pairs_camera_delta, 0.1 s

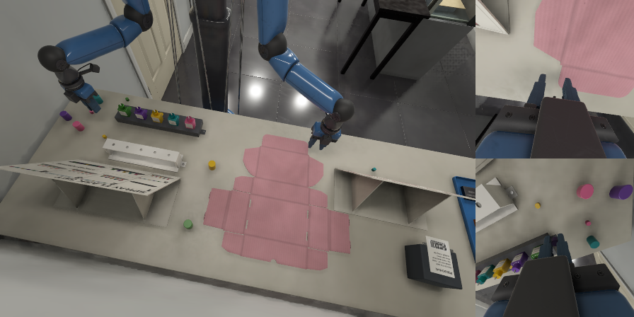R -565 -200 857, -6 44 90, -90 -40 14, 13. L 326 -56 908, -6 44 90, -98 -18 3, 36. Base. Camera 827, 6 -44 -90

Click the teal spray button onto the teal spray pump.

R: position x=+1 y=+0 z=+0 rotation rx=+0.0 ry=+0.0 rz=+0.0 grip=-6 | L: position x=+1 y=+1 z=+0 rotation rx=+0.0 ry=-0.1 rz=+0.0 grip=+1 | base forward=+0 left=+49 turn_left=+0.0
